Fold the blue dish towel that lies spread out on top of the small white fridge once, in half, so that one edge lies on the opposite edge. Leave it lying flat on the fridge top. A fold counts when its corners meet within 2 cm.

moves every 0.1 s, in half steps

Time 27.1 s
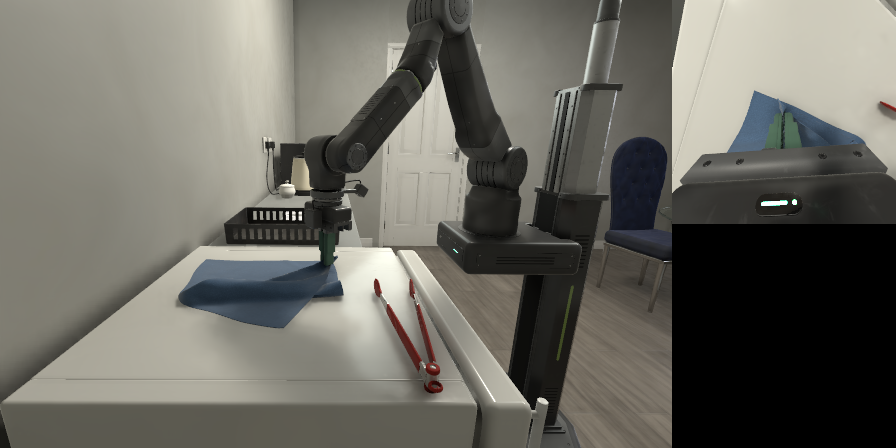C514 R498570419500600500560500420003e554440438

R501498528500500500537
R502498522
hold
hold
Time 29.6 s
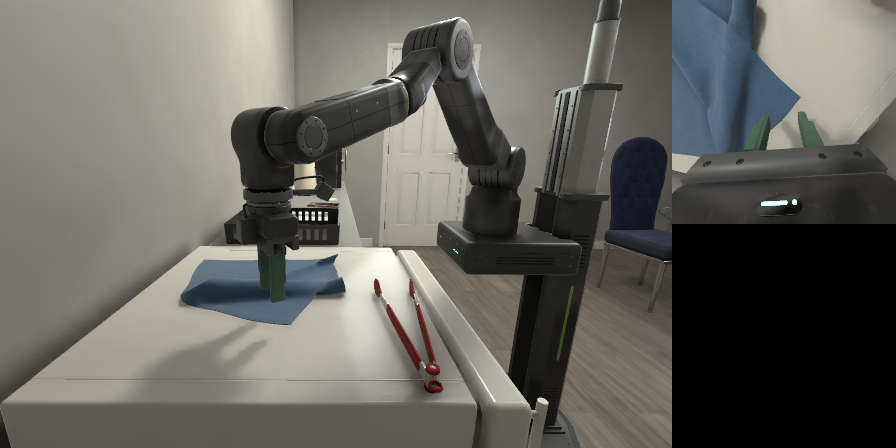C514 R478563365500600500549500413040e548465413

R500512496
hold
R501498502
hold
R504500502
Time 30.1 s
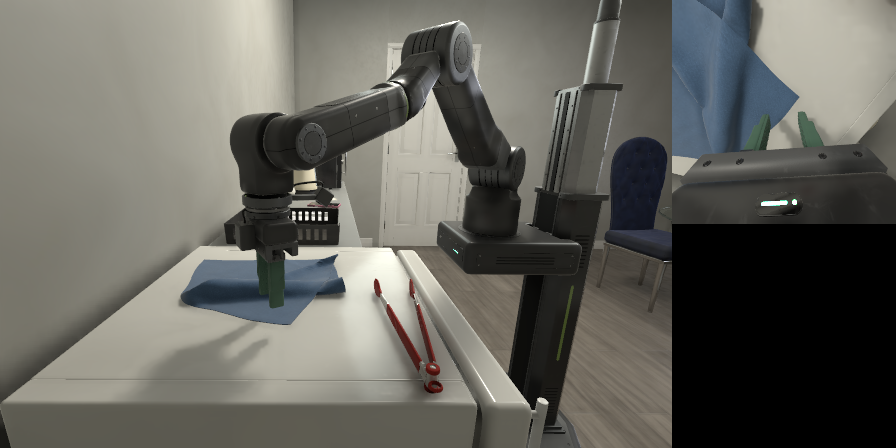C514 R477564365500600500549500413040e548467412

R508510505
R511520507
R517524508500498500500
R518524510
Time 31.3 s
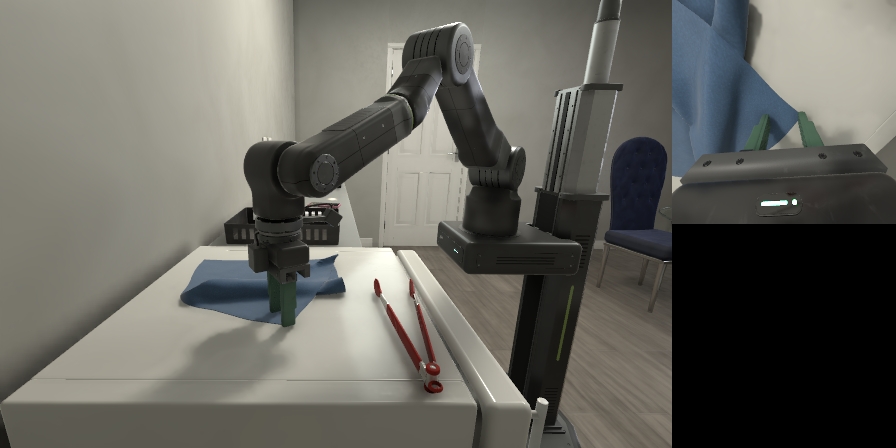C514 R481573367500600500551500414040e548468411

R496504512
R497504514
R497504514500500500490
R496504512501500502490
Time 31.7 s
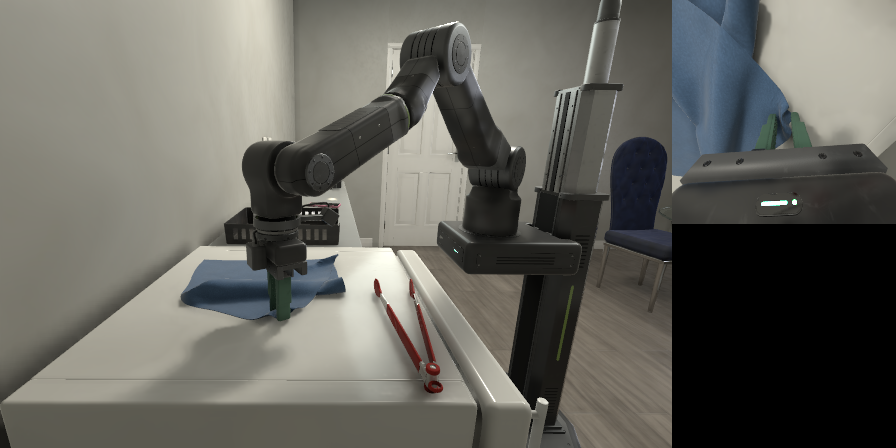C514 R480573369500600500551500414020e547467413

R497504511501500502490
R497504511502500499490
R498504508502500499495
R498504508500500500495
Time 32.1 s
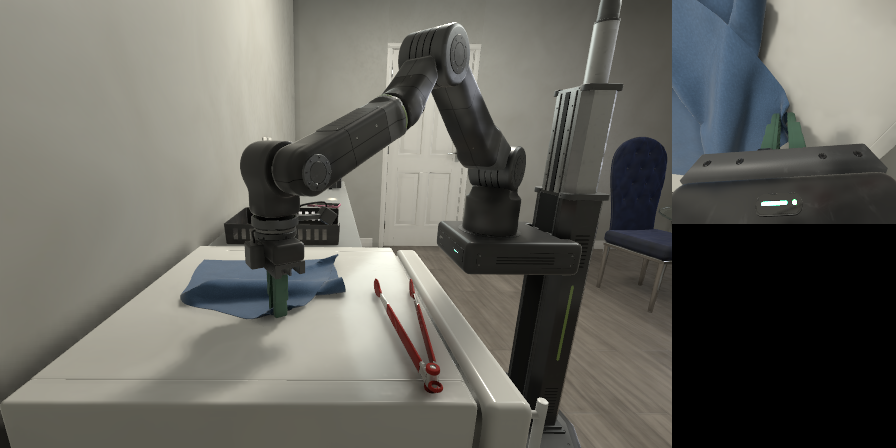C514 R479573370500600500552500414010e546467413

R500504507500500500495
R500504507
hold
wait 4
R500486512
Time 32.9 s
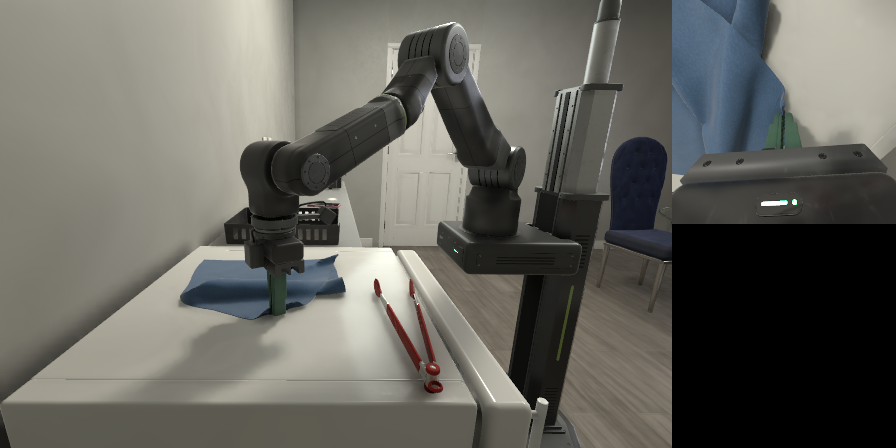C514 R479573371500600500552500414003e546467413

R499470517
R496454524498498501500
R496446528500494500500
R490440537500492500500
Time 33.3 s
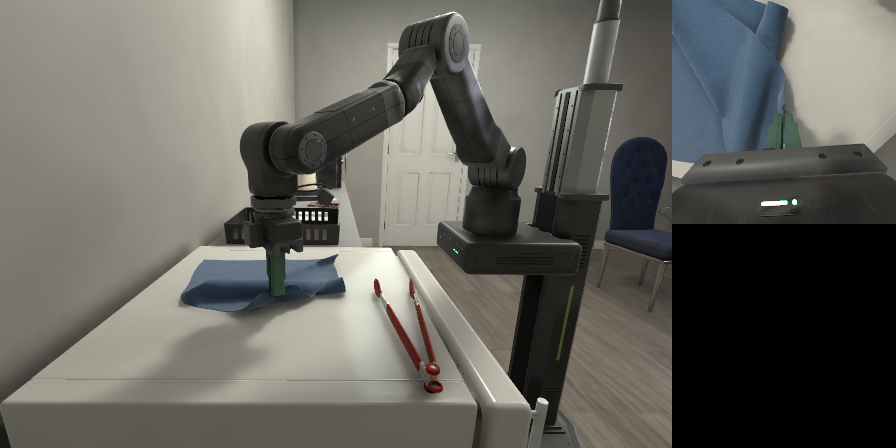C514 R478565375500600500553500415003e547461418

R482440544500490500500
R471442556500488500500
R461448562500486500500
R450464568500484500500
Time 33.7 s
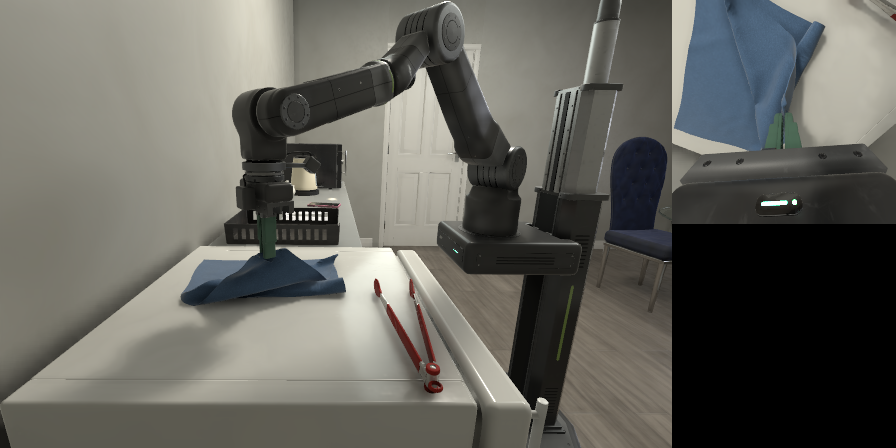C514 R471553386500600500561500420003e546455425

R444482570500484500500
R439502568500486500500
R438516567501486502500
R440530563501488502500
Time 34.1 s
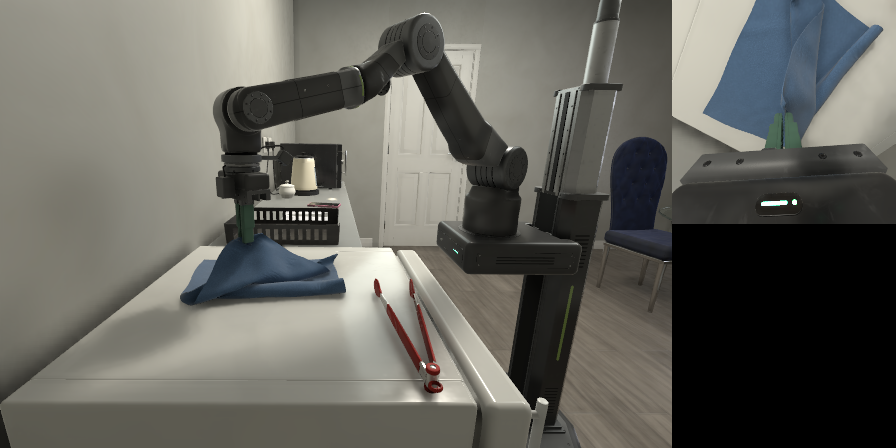C514 R458552401500600500569500428003e538459432

R441536560500488500500
R444540558500490500500
R449542555500492500500
R458538547499492503500
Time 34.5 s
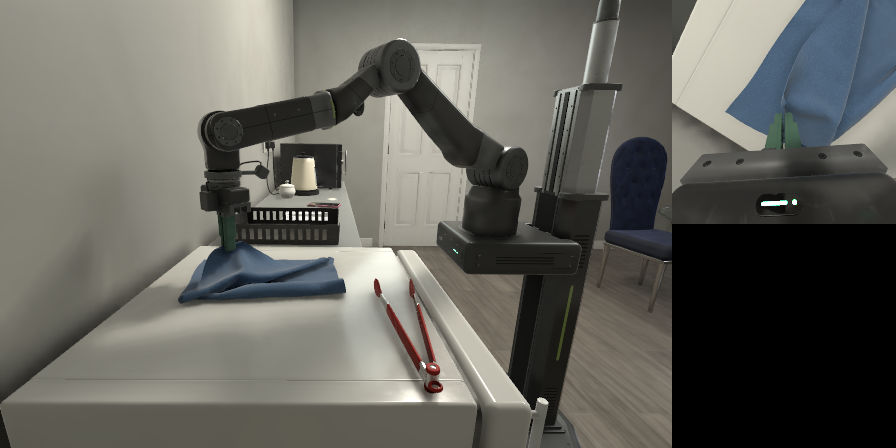C514 R445561413501600500575500433003e529469437

R463536539499492503500
R471530532
R476526529500498500500
R483520522500498500500
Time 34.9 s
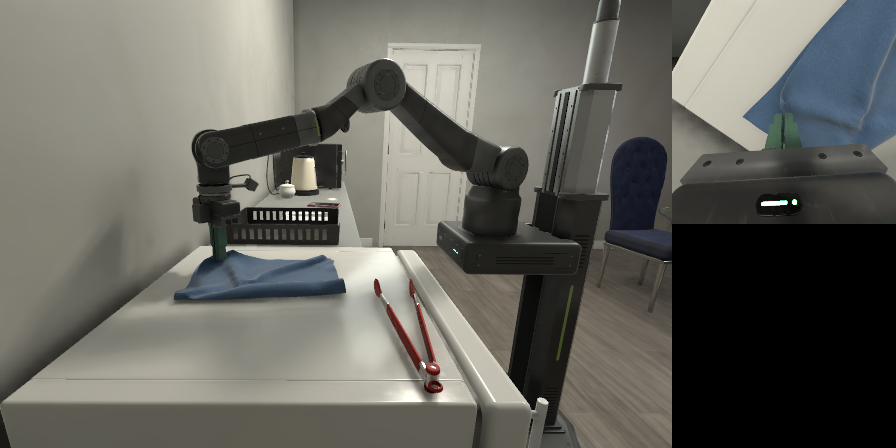C514 R438569421500600500577500436003e523477440

R489514516
R495506508
hold
hold
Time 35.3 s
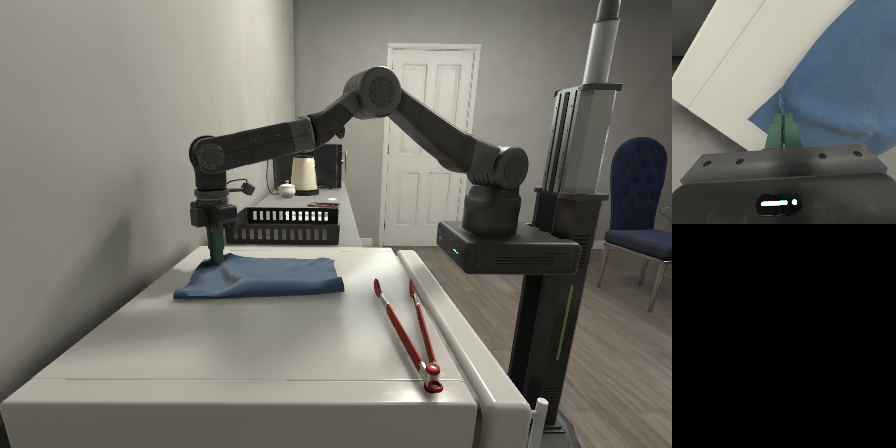C514 R436571422500600500578500437003e522479440

R498498504
R491498505
R489498505
R492498503
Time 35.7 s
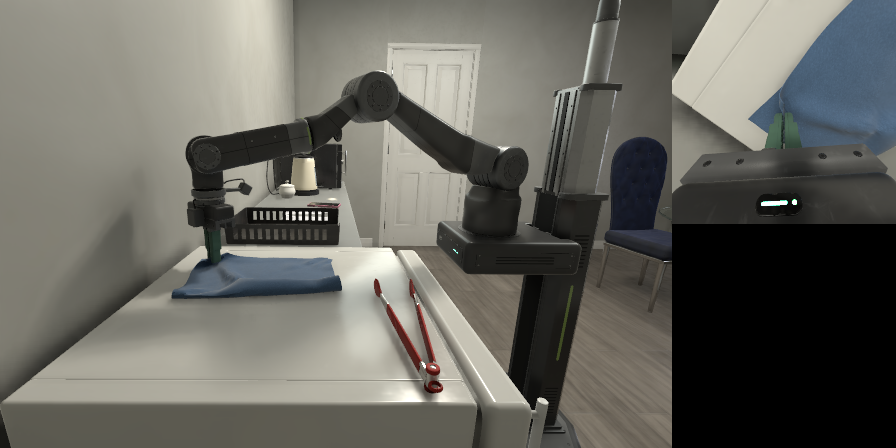C514 R434571423500600500577500437003e521481441

R497498502
hold
hold
R501496502500500500540
R501496502500500500540
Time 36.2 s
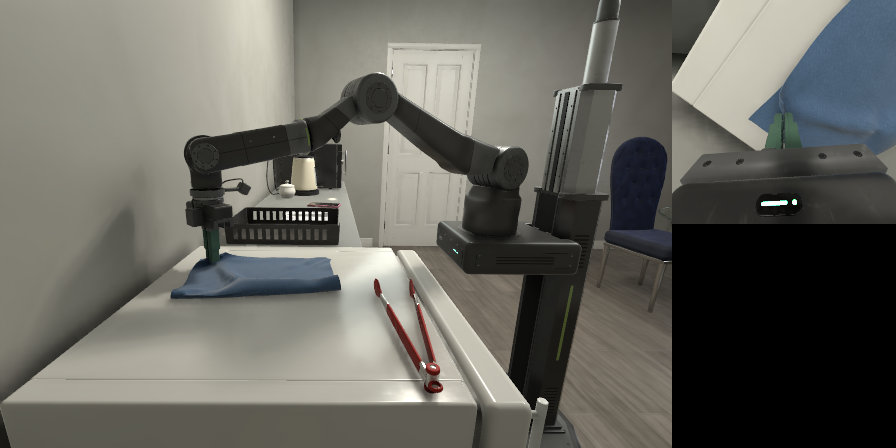C514 R434571423500600500577500437003e520482441

R502498503500500500540
R504498502500500500540
R503498501500500500540
R503498501498500501521
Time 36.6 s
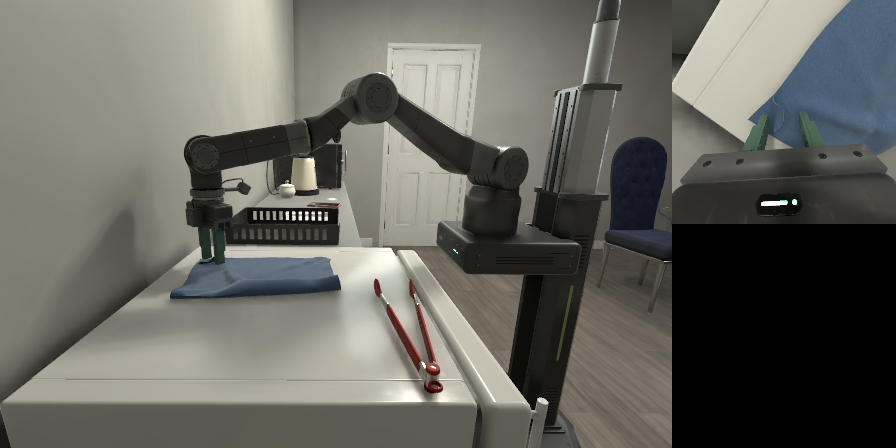C514 R434571423500600500577500437043e520482441

hold
hold
R501498502
hold
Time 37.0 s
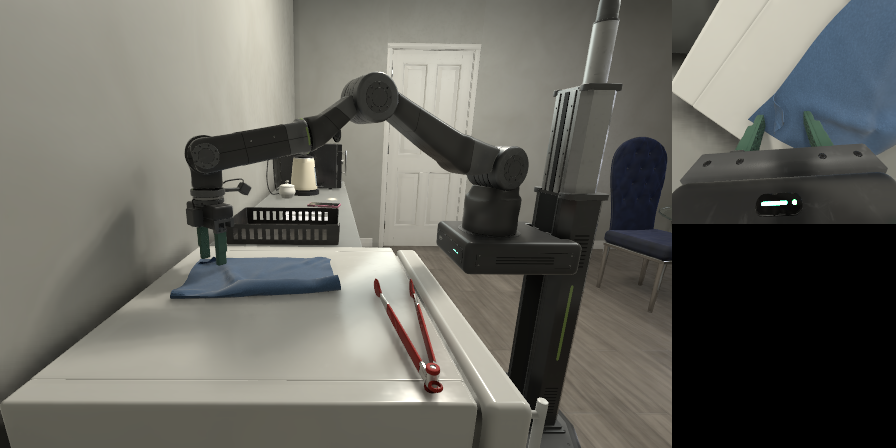C514 R434571423500600499577500437055e520482441

R499500503
R497502507
R491502512500500500495
R483500518499500503500
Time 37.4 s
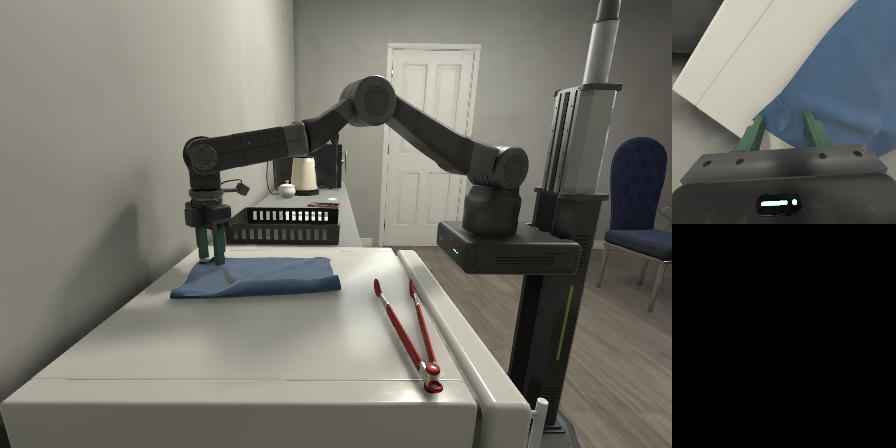C514 R432571425500600500577500437055e519483441

R478500521498500504487
R475500520
R477498519497500502479
R481500519
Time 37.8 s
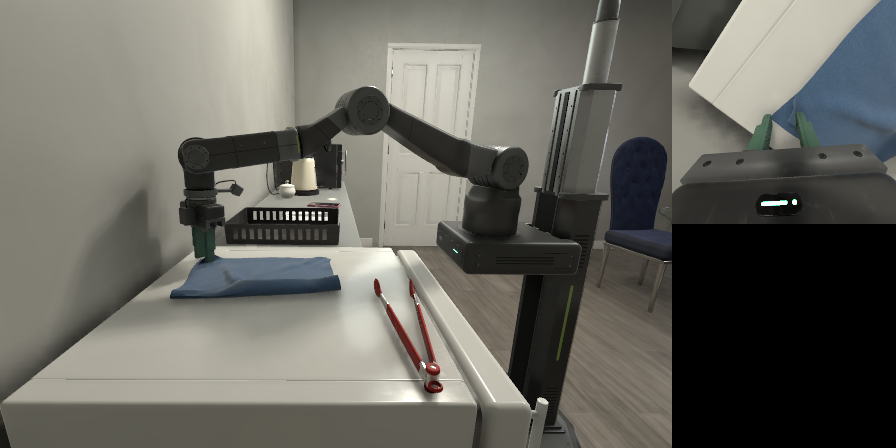C514 R426572429498600498577500437034e517488444

R486498516498500501496
R490500511
R494502506
R499504503
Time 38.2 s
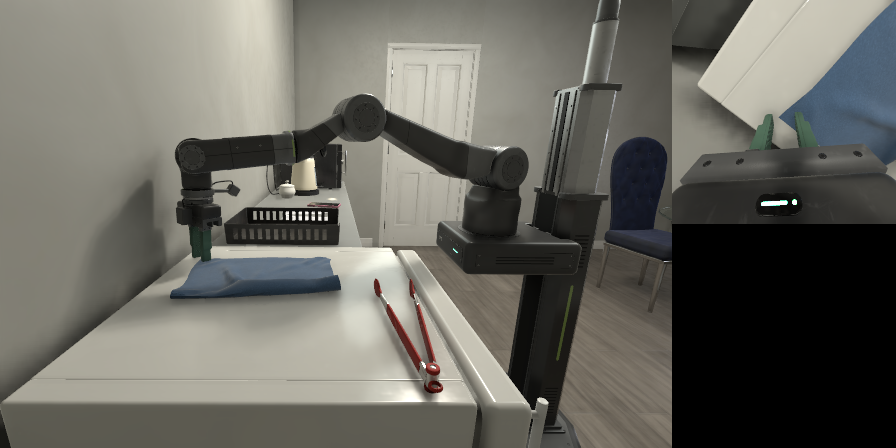C514 R424572430498600497577500437030e515492445

hold
hold
hold
R501500502
hold
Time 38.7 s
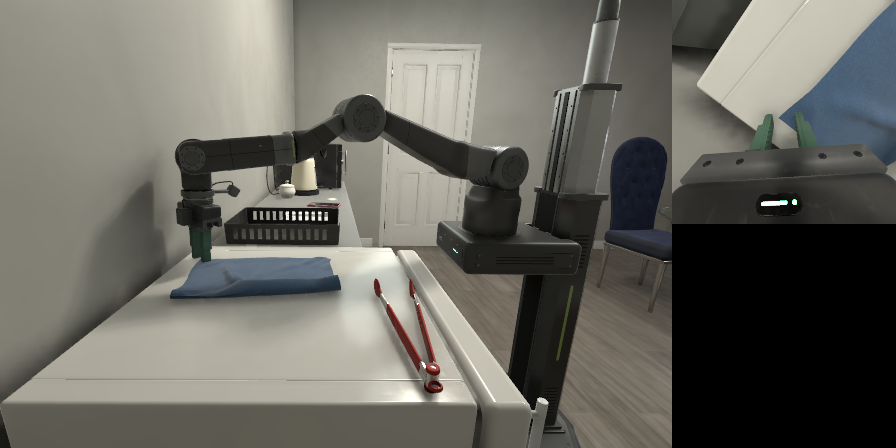C514 R424573430498600497577500437030e515492445

hold
hold
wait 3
R509484504
R518466506
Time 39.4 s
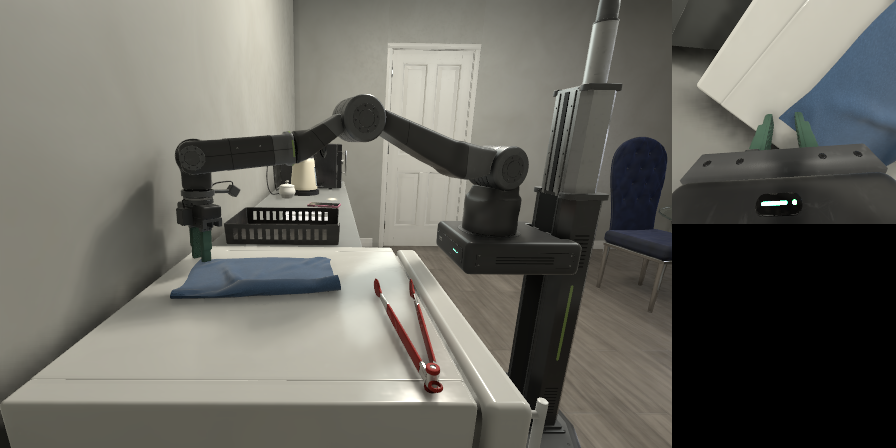C514 R425572430498600497577500437030e515491445

R526450508
R535444511500500500503
R549436514
R562432516500500500513
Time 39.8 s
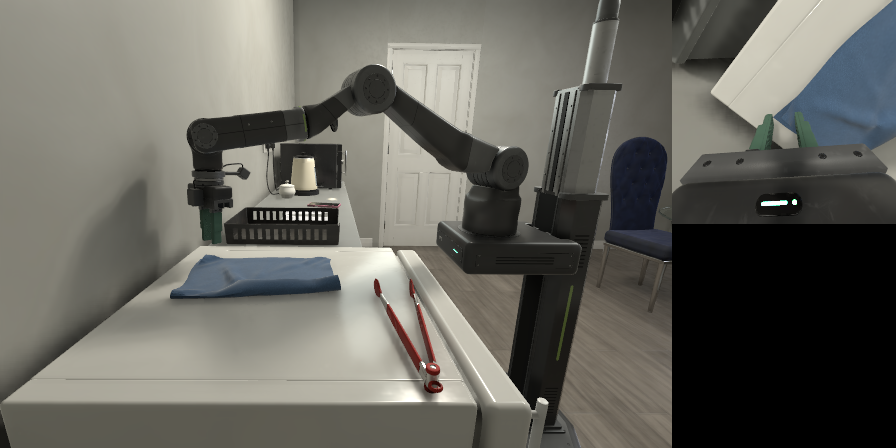C514 R432560432498600497577500437033e521474447

R570432518502500499500
R574438520502500499512
R576444521502500499500
R579448522503500498504
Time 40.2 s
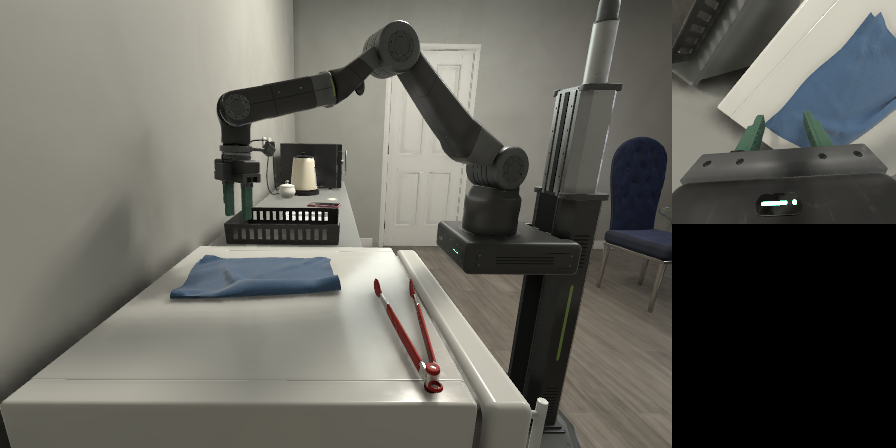C514 R448547436498600498577501437055e534453450

R571454520
R562464516501500497500
R548474513
R537480510
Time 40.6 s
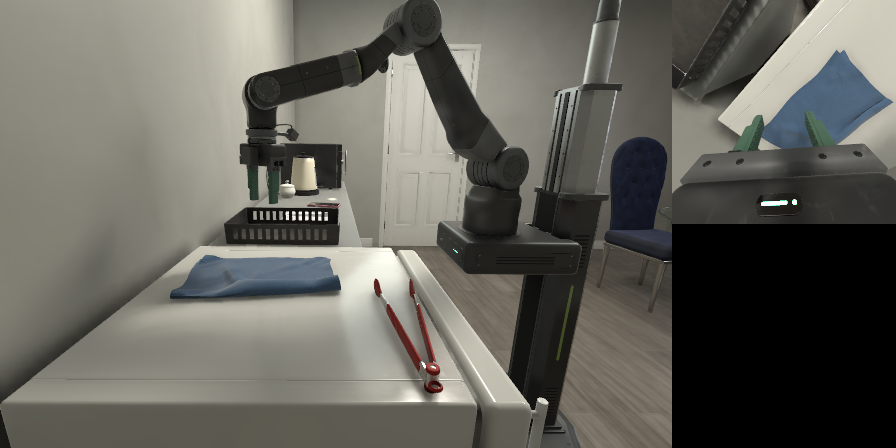C514 R461539440499600499577500437059e545441453

R520488506502500499500
hold
hold
hold
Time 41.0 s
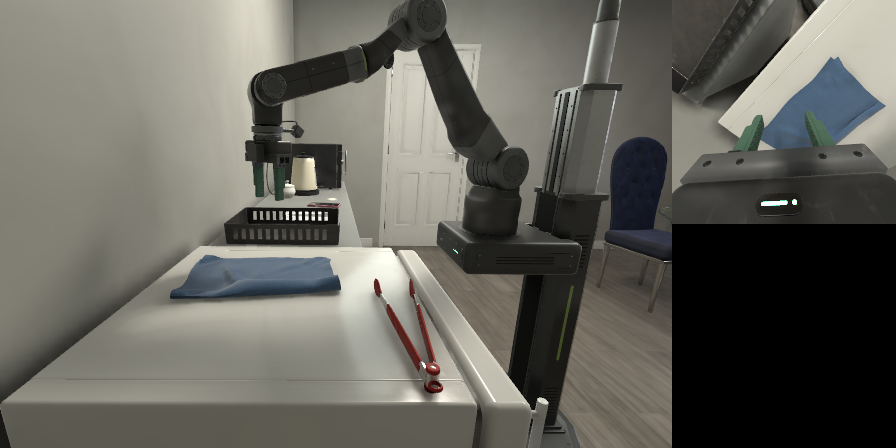C514 R463538440499600500577501437059e547440454

R485500495
R466504486500500500493
R447514479
R438524475500500500464
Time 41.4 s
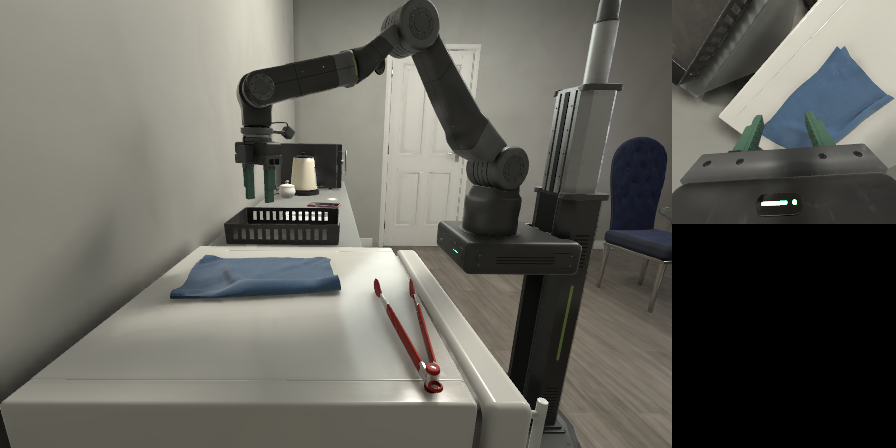C514 R456539438500600500577500437053e541445452

R428538471
R423550470498500501468
R425562474
R433566476500500500500
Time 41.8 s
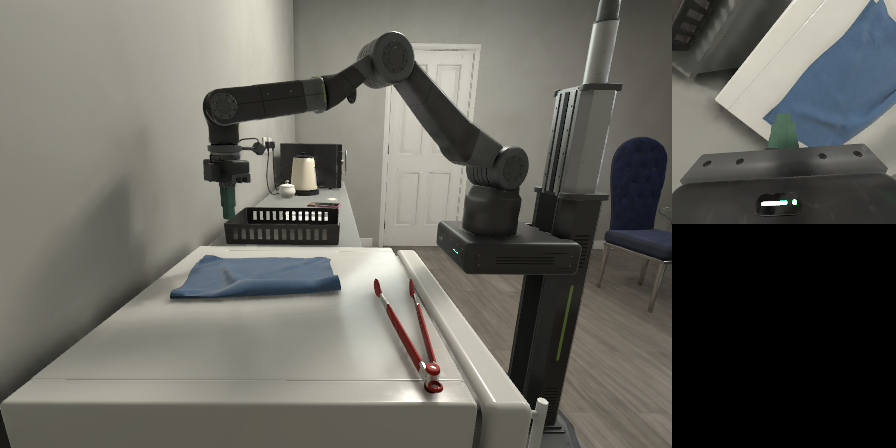C514 R439550431500600500577500437000e527464447

R444566478
R457562484
R473554491
R486546497
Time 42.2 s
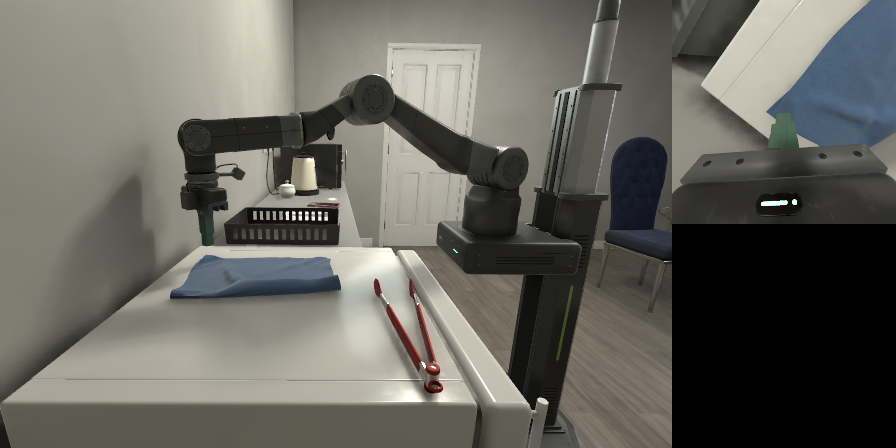C514 R430564427501600500577500437000e519484443

R494538499
R500532500
R503524501
R501516502
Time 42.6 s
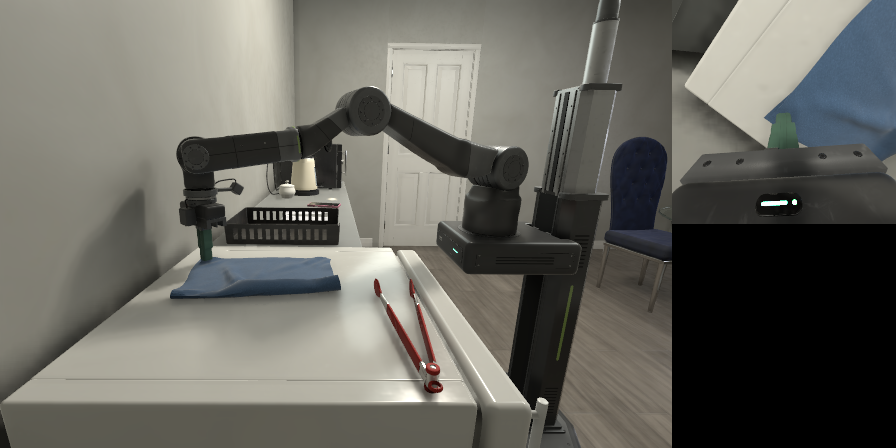C514 R429572427500600500577500437000e517489442

R502508503
hold
hold
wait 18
R509484504
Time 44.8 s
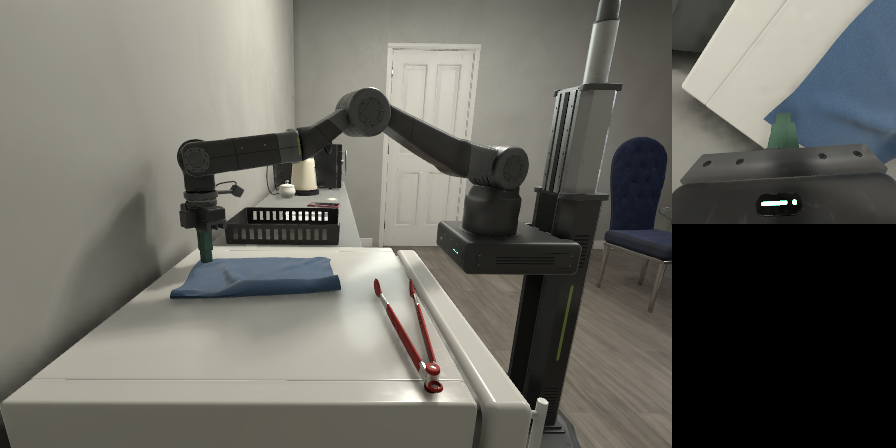C514 R429573427500600500577500437000e517489443

R516468507
R526450508
R537444510500500500510
R549436514500500500507
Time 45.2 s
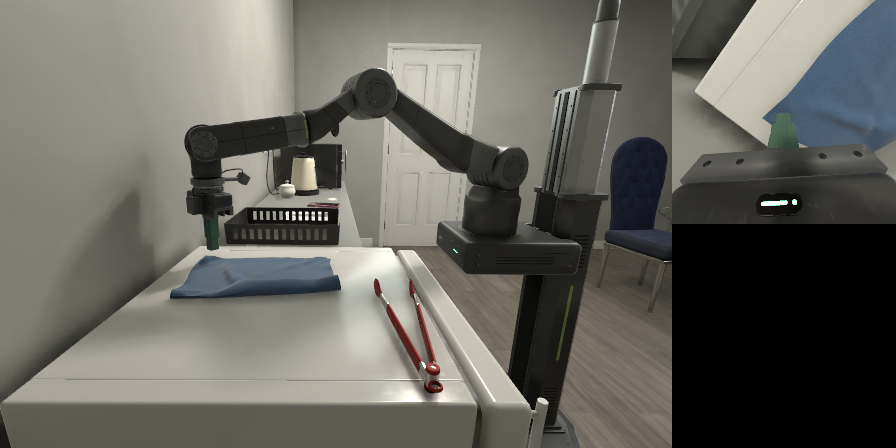C514 R434564428500600500577500437000e521477444

R561432519500500500527
R569432521
R575438522499500498540
R576444524499500498540
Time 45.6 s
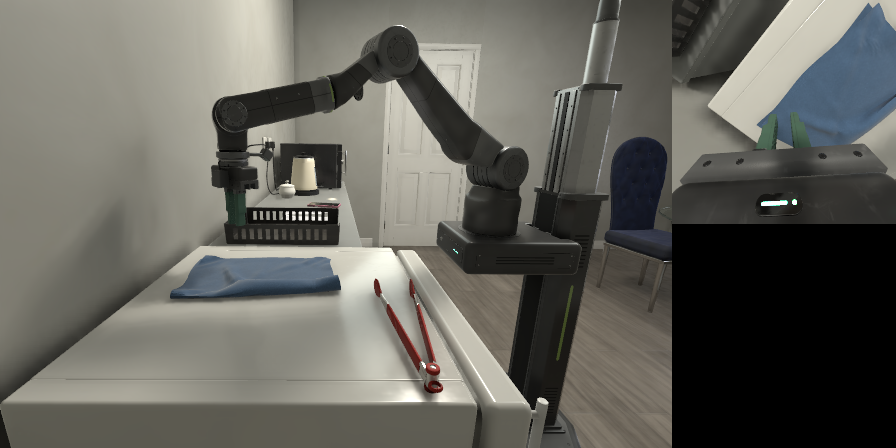C514 R448550432500600500577500437029e533456448

R576448524500500500529
R569454521
R560462517
R548472513501500497500
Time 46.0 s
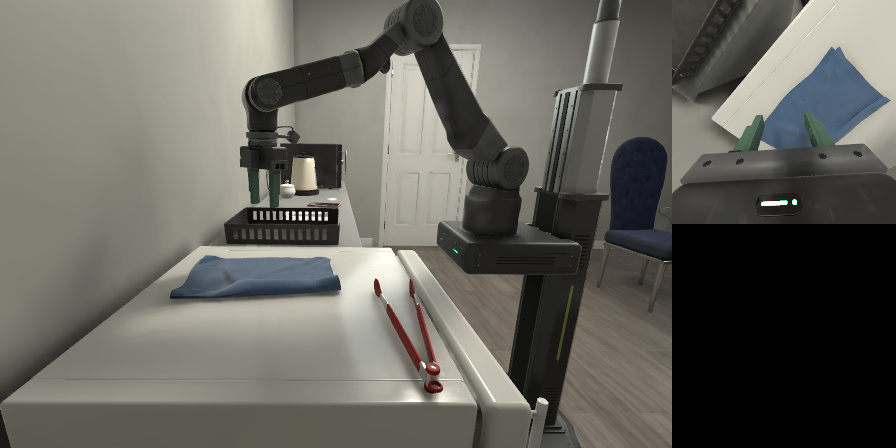C514 R462540436499600499577500437058e545441452

R537480510
R520490506
R508496502500500500503
hold
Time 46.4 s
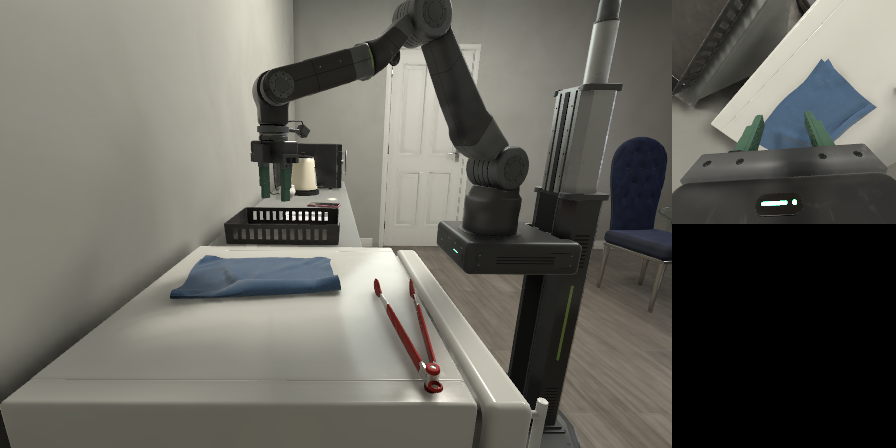C514 R467538438500600500577500437058e549438453

R501498502
hold
hold
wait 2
R485500495
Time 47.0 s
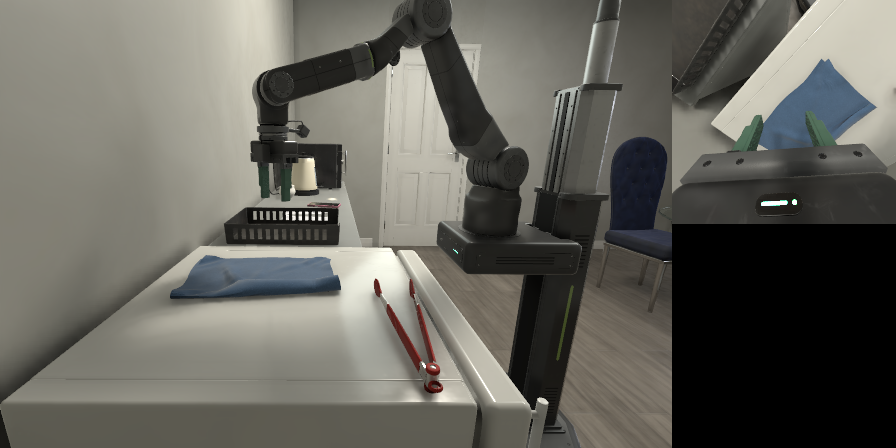C514 R467538438500600500577500437061e549438453

R465504489500500500495
R447516483
R435524479500500500482
R429536476
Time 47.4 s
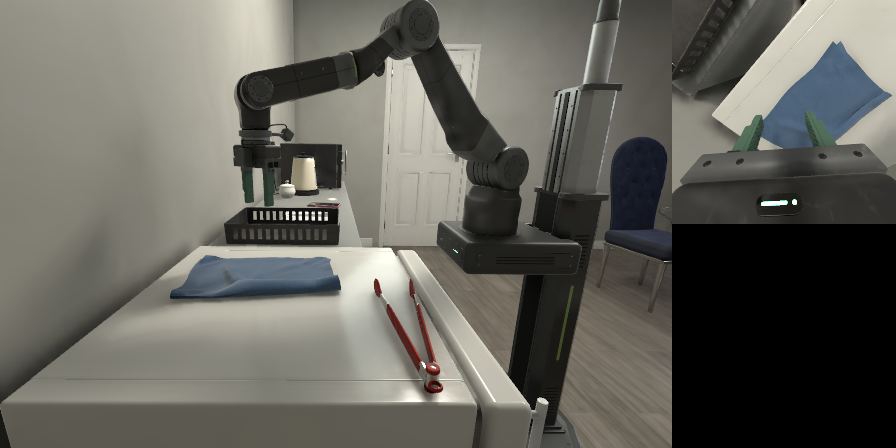C514 R456541434501600500578499437051e540447450

R424548476501500502481
R426560475
R431566477
R445566483498500501500
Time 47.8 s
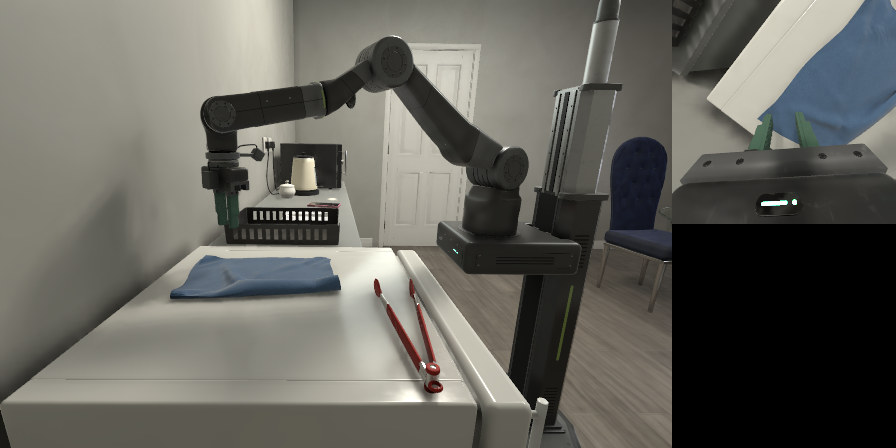C514 R440554428501600501578500437032e526467445

R459562488
R474552492
R486544497
R494534501
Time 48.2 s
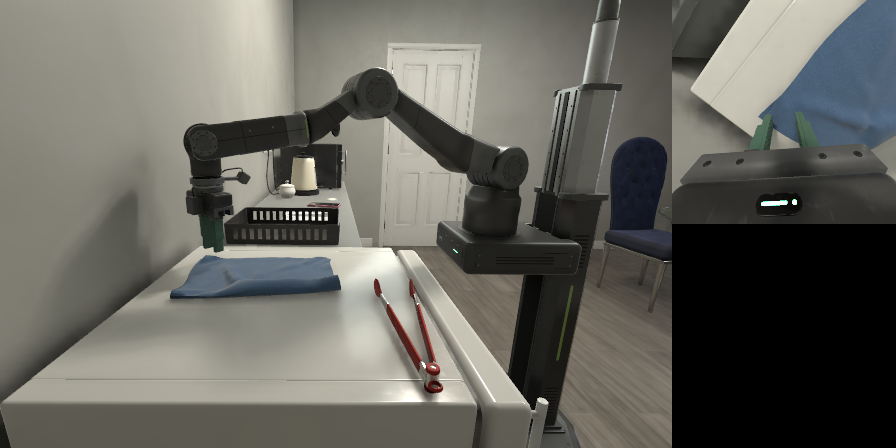C514 R433566426501600500578500437032e520480442

R499526503
R499522503
R498518504
R499514506
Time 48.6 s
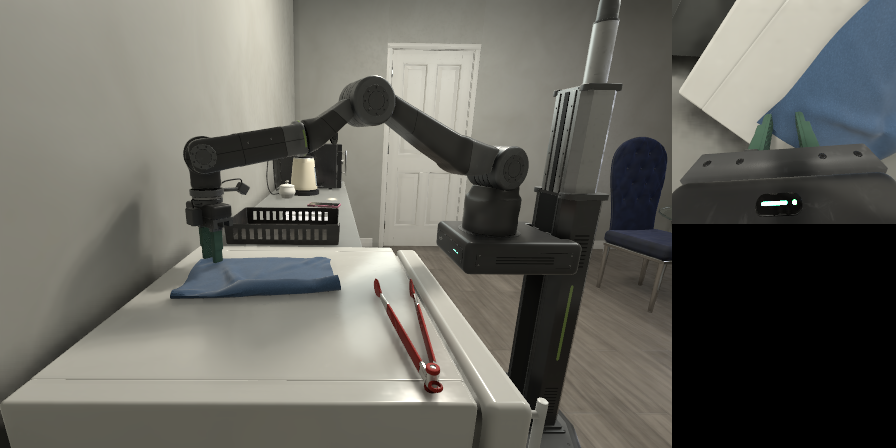C514 R432572426500600500578500437032e519484442

R500510504
hold
R501504502
R501504502500500500493
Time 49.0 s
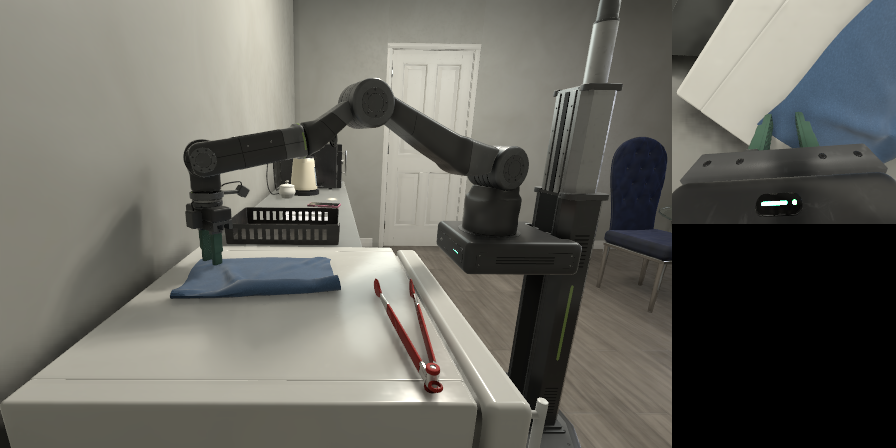C514 R432573426500600500578500437032e519485442

hold
hold
R504504502500500500504
hold
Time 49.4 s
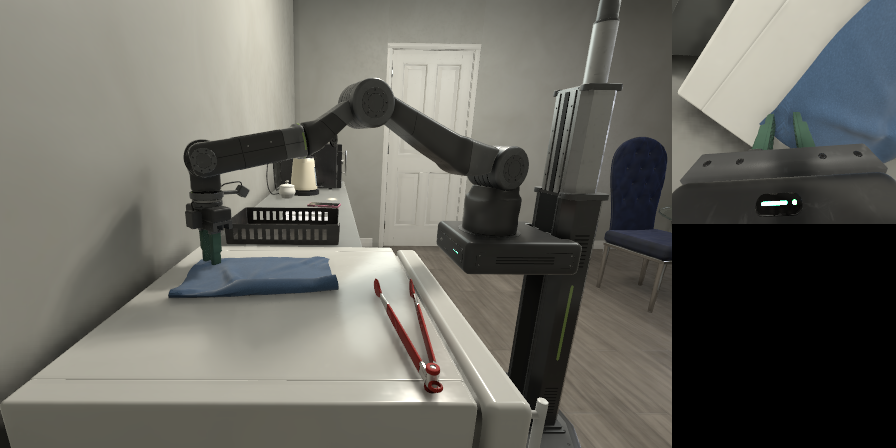C514 R432573427499600500578501437025e519484442

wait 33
R501498502500500500500
hold
hold
hold
R503498501500500500506
hold
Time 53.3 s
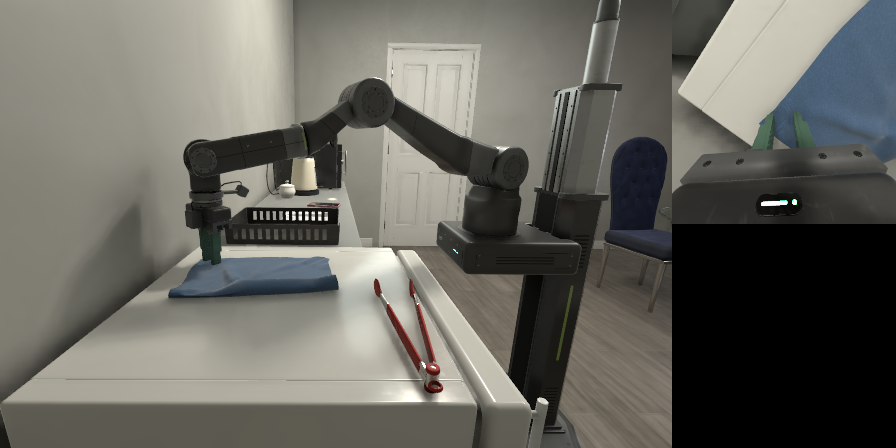C514 R432573426499600501578501437026e519484442

hold
hold
hold
hold
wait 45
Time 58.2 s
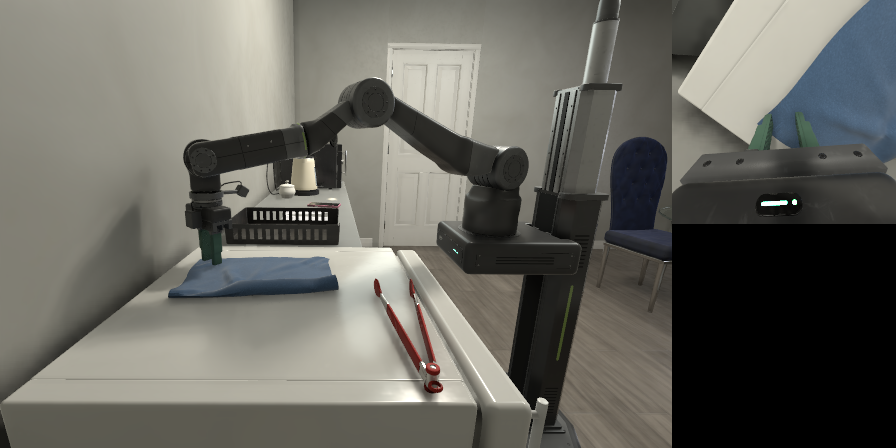C514 R432573426499600501578501437032e519484442

R504492502
R504484502
R508474505499500498500
R513466506
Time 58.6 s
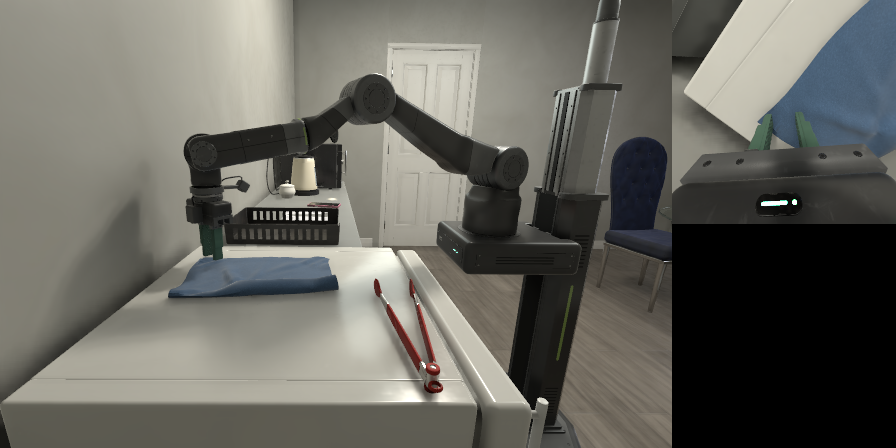C514 R433569427500600500578500437032e519482443

R521458508
R531448509
R545440512
R557436516500500500512
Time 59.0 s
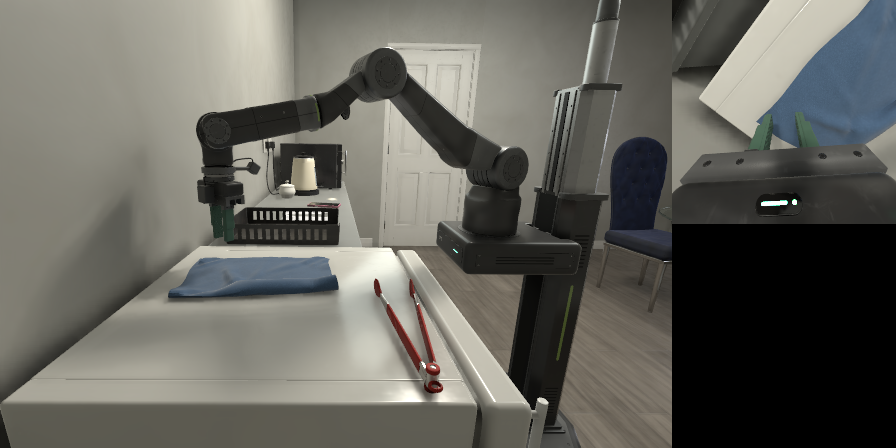C514 R440558429500600500578500437032e525469444

R566438520
R573440523500500500523
R576446524
R577450523499500498504
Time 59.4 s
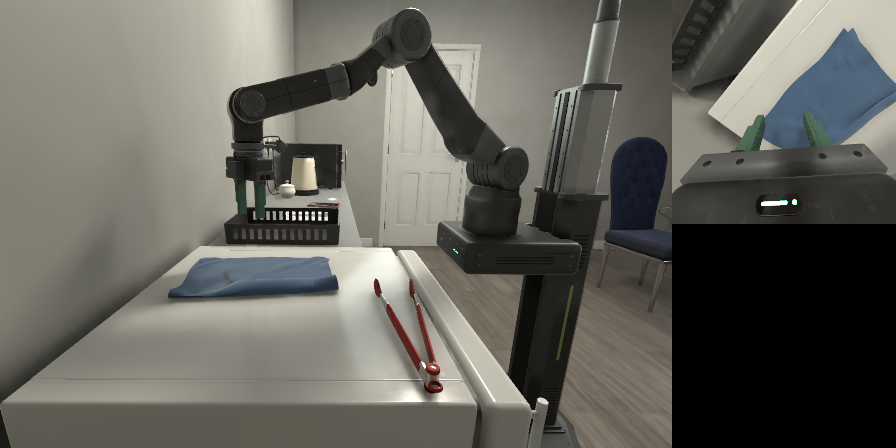C514 R456546434500600500578500437059e538450449

R574458520
R564464519
R552474515
R541480512
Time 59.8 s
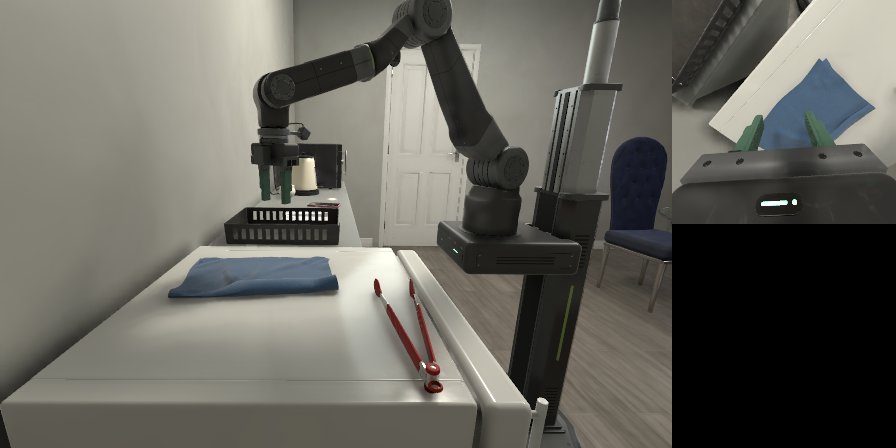C514 R469539437500600500578500437059e549438452

R524488509
R510494505
hold
hold
